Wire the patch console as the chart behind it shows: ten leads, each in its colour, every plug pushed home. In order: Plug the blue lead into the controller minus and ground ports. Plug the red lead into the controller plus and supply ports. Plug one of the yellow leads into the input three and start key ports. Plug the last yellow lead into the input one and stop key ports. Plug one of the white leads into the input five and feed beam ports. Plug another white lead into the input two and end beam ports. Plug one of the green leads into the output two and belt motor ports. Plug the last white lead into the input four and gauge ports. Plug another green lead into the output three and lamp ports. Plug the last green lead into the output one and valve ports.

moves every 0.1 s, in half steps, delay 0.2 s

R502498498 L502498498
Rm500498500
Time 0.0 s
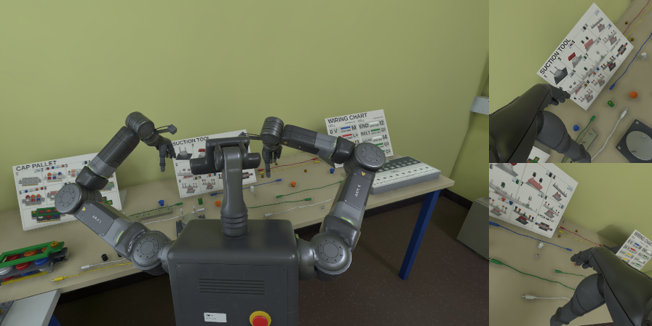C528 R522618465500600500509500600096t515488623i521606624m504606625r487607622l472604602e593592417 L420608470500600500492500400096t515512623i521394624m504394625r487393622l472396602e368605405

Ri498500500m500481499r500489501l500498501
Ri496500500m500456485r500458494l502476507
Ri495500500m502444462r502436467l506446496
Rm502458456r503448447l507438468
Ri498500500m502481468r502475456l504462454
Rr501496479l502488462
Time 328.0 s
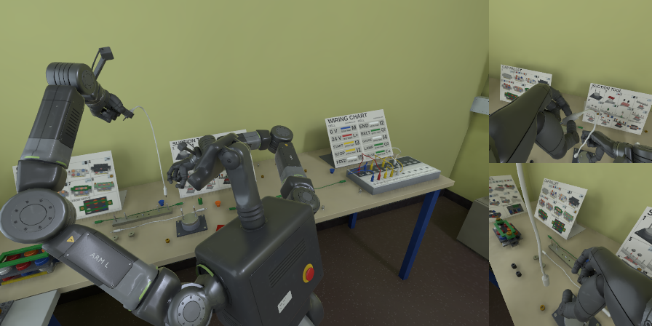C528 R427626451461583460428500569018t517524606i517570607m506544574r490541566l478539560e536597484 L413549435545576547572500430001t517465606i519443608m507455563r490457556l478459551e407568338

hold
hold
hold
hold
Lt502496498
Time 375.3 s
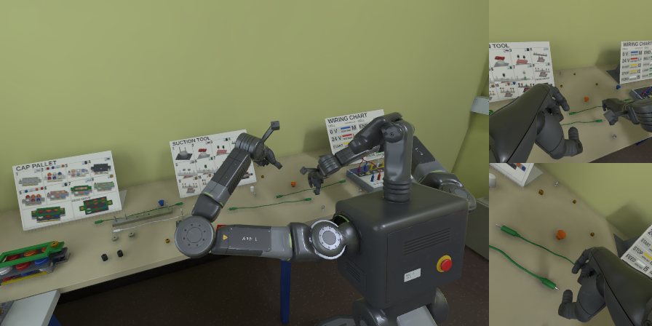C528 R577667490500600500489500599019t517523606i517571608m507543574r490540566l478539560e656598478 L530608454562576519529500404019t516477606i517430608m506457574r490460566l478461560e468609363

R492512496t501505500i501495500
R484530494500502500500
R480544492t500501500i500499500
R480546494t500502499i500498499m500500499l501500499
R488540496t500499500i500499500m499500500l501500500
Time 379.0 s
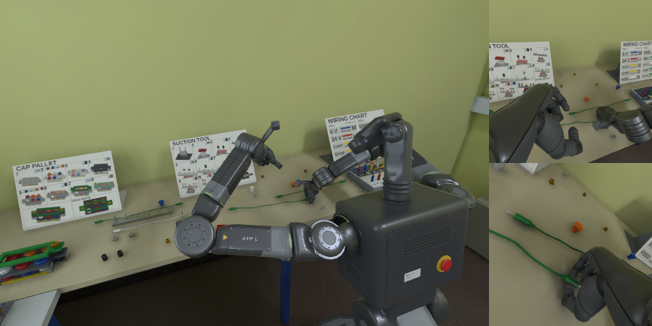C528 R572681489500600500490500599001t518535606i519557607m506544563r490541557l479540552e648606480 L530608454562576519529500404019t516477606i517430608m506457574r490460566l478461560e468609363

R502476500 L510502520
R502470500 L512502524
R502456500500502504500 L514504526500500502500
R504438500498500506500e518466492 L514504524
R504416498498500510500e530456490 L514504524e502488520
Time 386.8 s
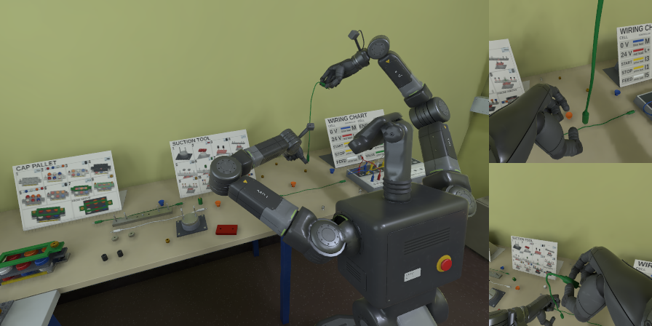C528 R582550498439577482472500596001t517534606i519556607m506545563r490542556l478542551e668571462 L563626493553583517529501404019t516477606i517430608m506457574r490460566l478461560e485593409

L520500498496500494500
L522498502
L524498504
L522498504
L514498502
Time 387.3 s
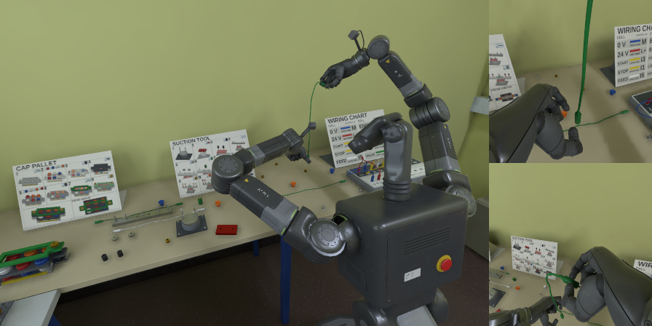C528 R582550498439577482472500596001t517534606i519556607m506545563r490542556l478542551e668571462 L567626493556581515529497404019t516477606i517430608m506457574r490460566l478461560e486593411

hold
hold
hold
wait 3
L504498498t501495500i501506500
L506498500
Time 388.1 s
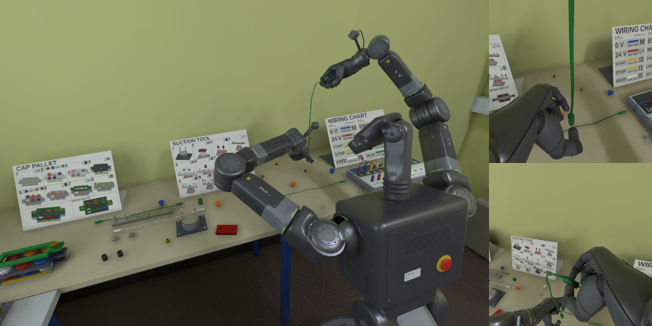C528 R582550498439577482472500596001t517534606i519556607m506545563r490542556l478542551e668571462 L569626494556581515529497404019t516477606i517430608m506457574r490460566l478461560e488592413

Li501506500
Lt500498500i500506500
Lt500498500i500506500
Lt500498500i501506500
Lt500497500i501506500
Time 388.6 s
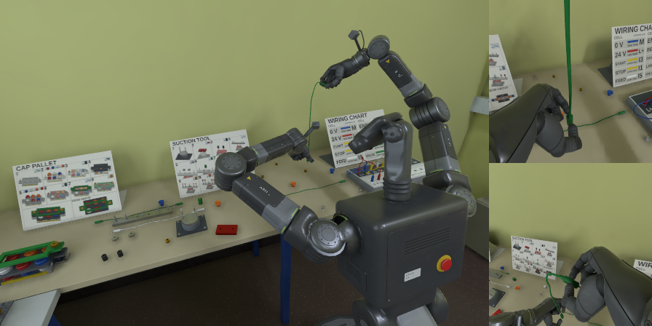C528 R582550498439577482472500596001t517534606i519556607m506545563r490542556l478542551e668571462 L570626494556581515529497404008t517471607i518439608m506457574r490460566l478461560e488592414

Lt500496500i501506500
Lt500496500i500506499
Lt500500499i500501499
Lt501498498i501503497m500500499l501500499
Lt501495497i501506496m500500497r500500497l501500497
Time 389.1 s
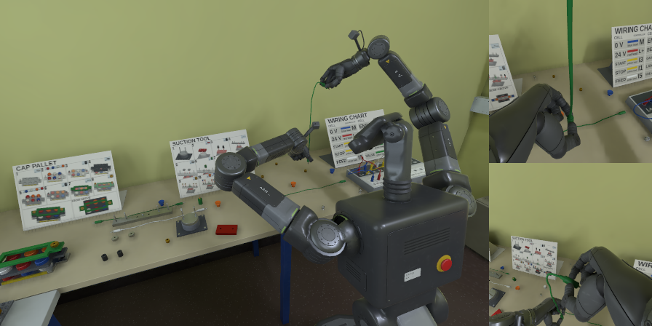C528 R582550498439577482472500596001t517534606i519556607m506545563r490542556l478542551e668571462 L570626494556581515529497404002t517468607i518445609m506457574r490460566l478461560e488592414

Lt501493497i501507496
Lm500500497r500500497
Lt500495497m500500497r500500497l501499497
Lm500500497
Lm500500497r500500497
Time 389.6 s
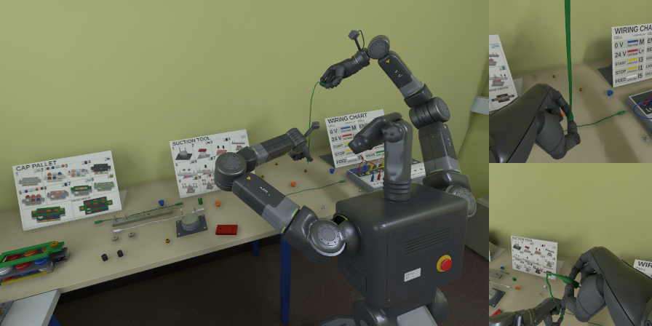C528 R582550498439577482472500596001t517534606i519556607m506545563r490542556l478542551e668571462 L570626494556581515529497404001t518467607i518444609m507457571r490460562l479461557e488592414

R502500498 L500494498t500496497m500500497r500500497l500500498
R502518498 L492478494i502507496m500500497l500500498
R504542498 L480456492t500497497m500500497r500499498l500500498
R508568498e544538518 L468434488502500500500i501506496m500500497l500499498e488484474
R510584500e554546518 L460418486t499498498m500499498e490480466
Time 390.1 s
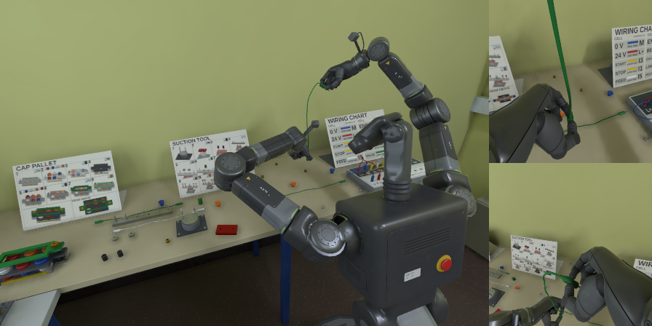C528 R582553498439577482472500596001t517534606i519556607m506545563r490542556l478542551e669572463 L569624493556582515529497404001t518467606i519444609m507457566r491460558l479460553e488592413

R510592500498498500500 L456412484502502502500m500499498r499499499e492480468
R510594498 L456408486i501506497m500499499l500499499e496480474
R506592496 L462408488500500504500r499499499
R500594496500500502500 L470404488500500506500r500498499
R492594494500500504500 L482404490498500510500
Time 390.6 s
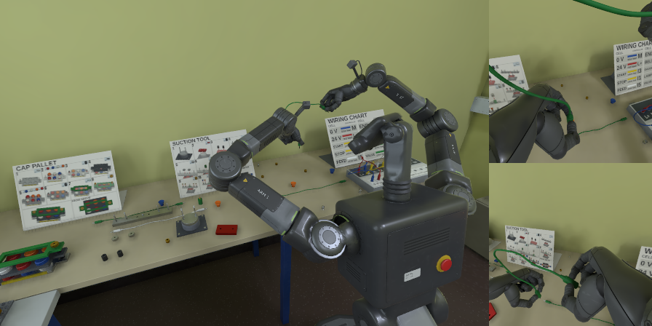C528 R584578499439577481472501596001t517534606i519556607m506545563r490542556l478542551e684587467 L557600491555582516529499404002t517466606i518444609m507455563r490459557l478458551e485585404

R486592494498500506500 L490400496498500514500
R476590490496498506500 L500398498496500516500e556440516
R470588488496498508500 L508398500494500518500e570434518
R464584484498500510500 L514400502494500522500
R462582484498500512500 L516400504494500522500
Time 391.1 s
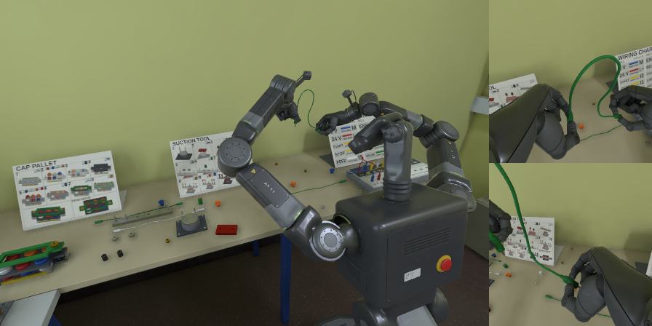C528 R580601497435574480471501596001t517534606i519556607m506545563r490542556l478542551e689597470 L554577490546588513529500404002t517466606i518444609m507455563r490457556l478458551e493576405

R466572486496500510500e494534512 L518414502494500520500
R474556488496500508500e494522508 L514432500496500516500
R484530490e492514506 L506460498
R492510494e494508504 L500484498
Re500498500
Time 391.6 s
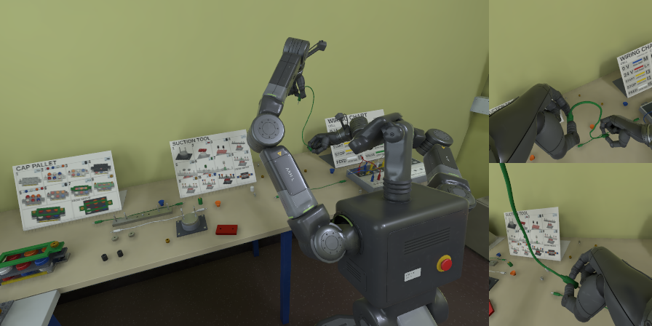C528 R571620494429567478471501596001t517534606i519556607m506545563r490542556l478542551e689607473 L557555490530595509528500404002t517466606i518444609m507455563r490457556l478458551e518561411

hold
hold
hold
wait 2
R498498500
hold
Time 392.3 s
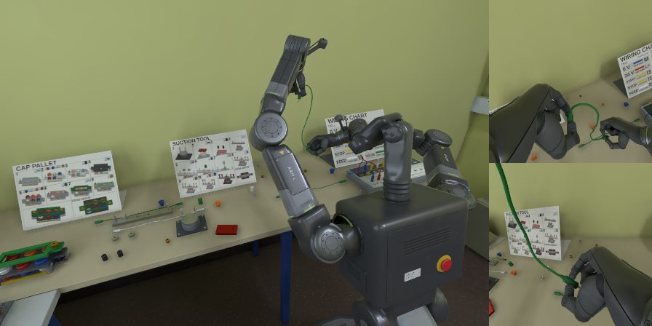C528 R571620494429567478471501596001t517534606i519556607m506545563r490542556l478542551e689607473 L557555491531595509528500404002t517466606i518444609m507455563r490457556l478458551e518561411

R498498498
Rt501505498i500497498
hold
hold
hold
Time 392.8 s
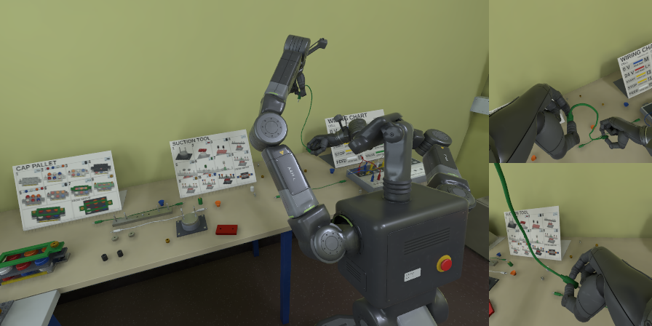C528 R570620494429567478471501596001t518534606i519557607m506545563r490542556l478542551e688607473 L557555491531595509528500404002t517466606i518444609m507455563r490457556l478458551e518561411

hold
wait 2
Rt501503499
Rt500501500i500499500
Rt500499500i500501500
Rt500499500
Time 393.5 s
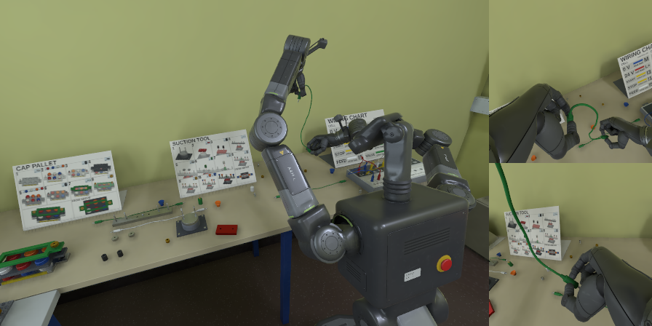C528 R570620494429567478471501596001t518534606i519557607m506545563r490542556l478542551e688607473 L557555491531595509528500404002t517466606i518444609m507455563r490457556l478458551e518561411

Rt500498500i500502500
Rt500497500i500503500
Rt500494500i499507500m500499502r500499501l500499501
Rt499490501i498511500m500499505r500497503
Rt499493501m500500506r500498506l501498505
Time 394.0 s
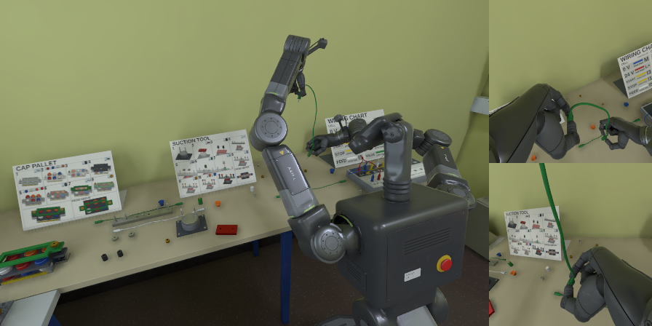C528 R570620494429567478471501596006t518531607i518560608m506545563r490542556l478542551e688607473 L557555491531595509528500404002t517466606i518444609m507455563r490457556l478458551e518561411

Rt499496500m500500506l501499503
Ri500502500m500500506r500500503l501499506
Rt500500499m500499505r500500502
Rr500500502l500499504
Rm500500502r500500502l500500502
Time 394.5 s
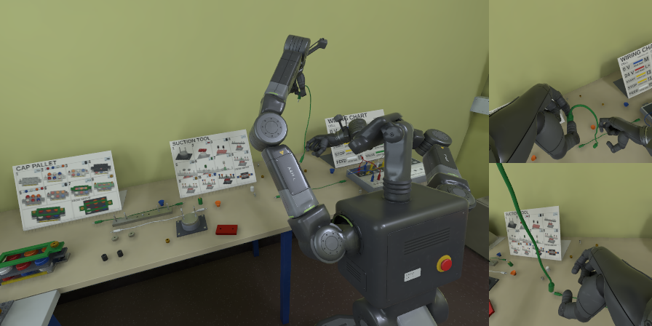C528 R570620494429567478471501596019t517523607i517570608m506544572r490540562l479540557e688607473 L557555491531595509528500404002t517466606i518444609m507455563r490457556l478458551e518561411

Rm500500501r500500502
R502502498r500500502
R506506500
R508516500502500498500
R508522502
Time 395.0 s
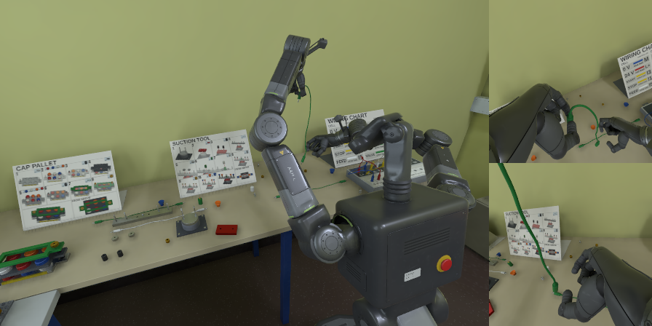C528 R571620494429567478471501596019t517523606i517571608m506544574r490540565l478539559e688607473 L557555491531595509528500404002t517466606i518444609m507455563r490457556l478458551e518561411

R508528502
R508526502500500498500
R504516500 Lt499499499i501507496
hold
hold
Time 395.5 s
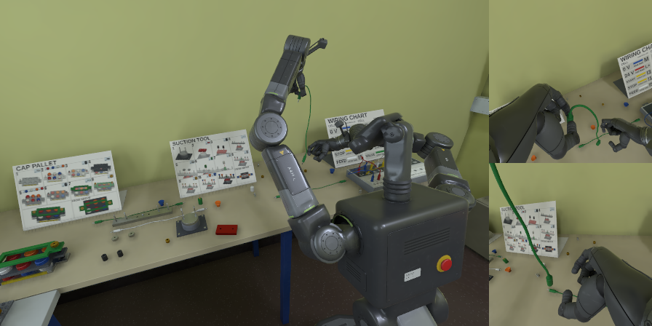C528 R573627495430568478471500596019t517523606i517571608m506544574r490540566l478539560e691610473 L557555491531595509528500404002t517466606i518444609m507455563r490457556l478458551e518561411

R500498496
hold
hold
hold
hold
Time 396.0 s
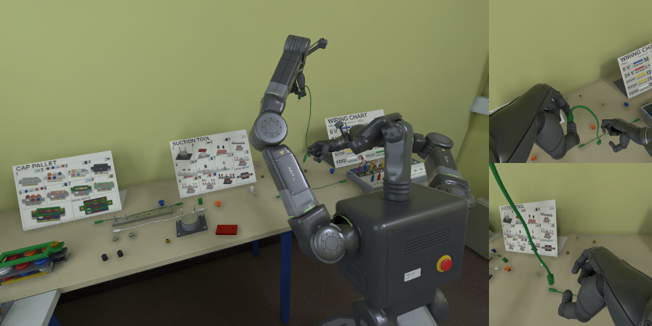C528 R573627495430569478471501596019t517523606i517571608m506544574r490540566l478539560e691610473 L557555491531595509528500404002t517467607i518444609m507455563r490457556l478458551e518561411

hold
hold
hold
R486496488502502508500
R476494480504504514500
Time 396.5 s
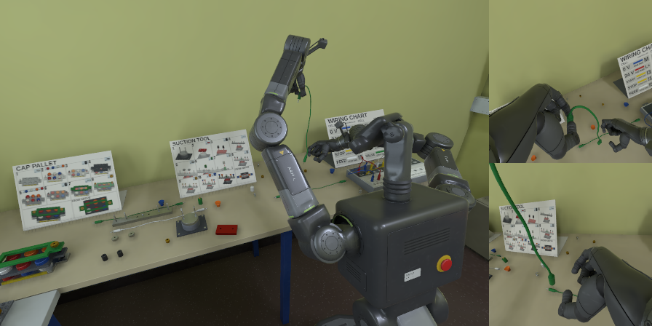C528 R573627495430569478471501596019t517523606i517571608m506544574r490540566l478539560e691610473 L557555491531595509528500404002t517467607i518444609m507455563r490457556l478458551e518561411

R480496482
R492496492502502504500
hold
hold
hold
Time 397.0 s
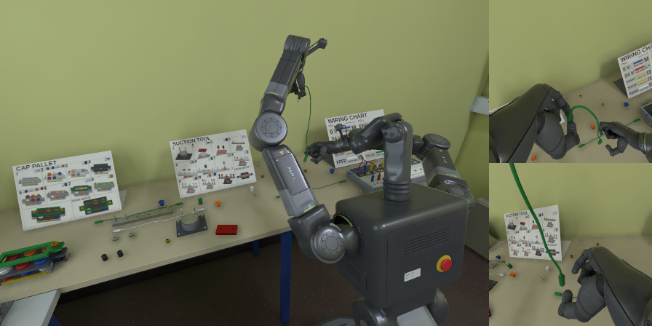C528 R569626493426564482473497596019t517523606i517571608m506544574r490540566l478539560e689612474 L557555491531595509528500404002t517467607i518444609m507455563r490457556l478458551e518561411

hold
hold
R500500496
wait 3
R496496498
R494494498500498498500
R490492496
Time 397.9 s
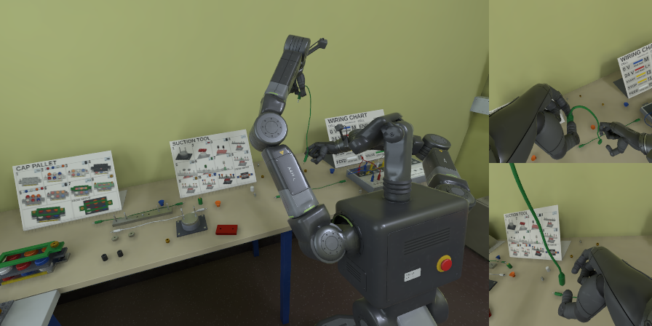C528 R569627493426564482473497596019t517523606i517571608m506544574r490540566l478539560e690612474 L557555491531595509528500404002t517467607i518444609m507455563r490457556l478458551e518561411

R488492494
R488494494
R488494494
hold
hold
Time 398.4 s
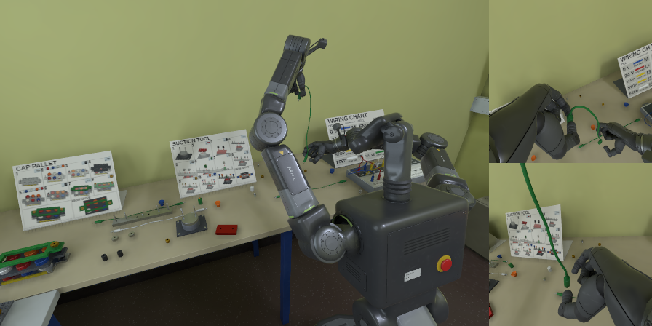C528 R567626492426565481472497596019t517523606i517571608m506544574r490540566l478539560e687611474 L557555491531595509528500404002t517467607i518444609m507455563r490457556l478458551e518561411

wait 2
R498496496t500505500i500495500
R494496496
Ri501495500
Ri501495500
Ri501495500
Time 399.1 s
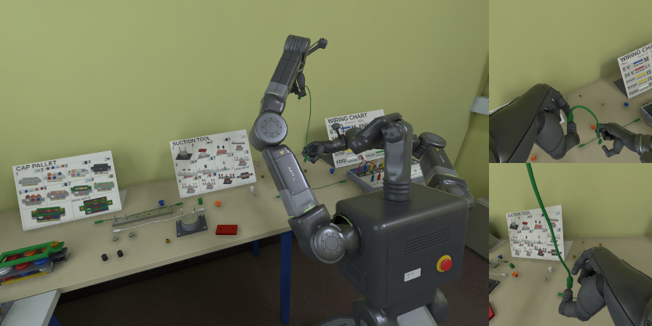C528 R565625492426565481472497596013t517527607i517567608m506544574r490540566l478539560e685610475 L557555491531595509528500404002t517467607i518444609m507455563r490457556l478458551e518561411

Rt500502500i500495500
Rt500503500i500495500
Rt500504500i500495500
Rt501504500i501495500
Rt501504500i501495500
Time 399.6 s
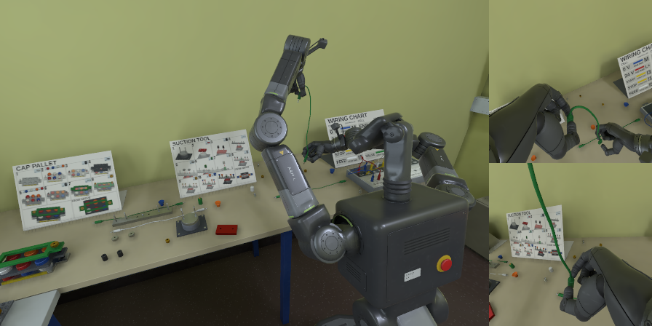C528 R565625492426565481472497596007t517530607i518560608m506544574r490540566l478539560e685610475 L557555491531595509528500404002t517467607i518444609m507455563r490457556l478458551e518561411

Rt500501500i500499500
Rt500501498i500497498m500500499
Rt501504497i501495496m500500497r500500497l500500498
Rt501506496i501493495l501500497
Ri501494496m500500497r500500497
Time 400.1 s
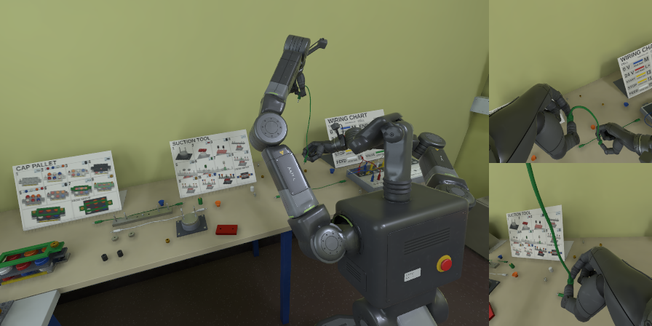C528 R565625492426565481472497596003t517532607i518557609m506544574r490540566l478539560e685610475 L557555491531595509528500404002t517467607i518444609m507455563r490457556l478458551e518561411

Rt500506497i502492496m500500497r500500497l501501497
Rm500500497r500500497
Rm500500497l500500498
Rm500500497r500500497l500500498
R502496498 L500500496
